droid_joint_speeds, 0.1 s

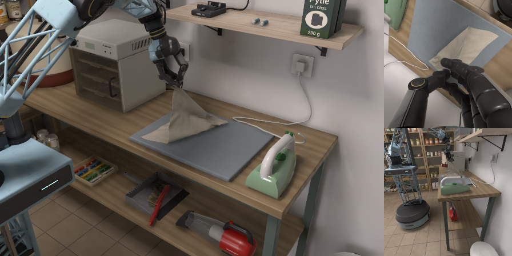R joints -52 41 57 91 -58 69 -83, 156 748 1086, 31 16 -94, -83 -43 -35, 0, tips 0 -6 175, 30 -8 173, 0 15 180, -30 -8 173. Torso joints 488. Camera 965 -274 1631, -51 70 -50, 81 59 0

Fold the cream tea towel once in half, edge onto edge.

[0.00, 0.00, 0.00, 0.00, 0.00, 0.00, 0.00, 1.00, 0.000, 0.000, 0.000, 0.000, 0.000, 0.000, 0.000, 0.000, 0.000, 0.000, 0.000, 0.000, 0.000]
